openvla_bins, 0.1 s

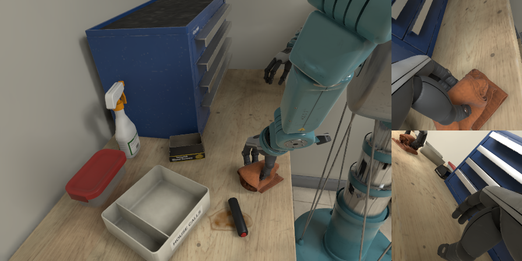R 315 -196 1014, -24 89 38, -81 2 -58, 51, tips 15 14 124, 21 79 125, 4 79 125. L 162 104 661, 4 85 53, 38 48 -79, 20, tips 15 -29 124, 21 -63 125, 4 -65 125. Base. Camera 512, -9 -81 -57

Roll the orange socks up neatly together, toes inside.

128 128 128 128 128 128 134 128 128 128 128 128 128 128 128 128 128 127 128 139 124 132 13 128 128 128 128 128 128 128 128 128 128 128 128
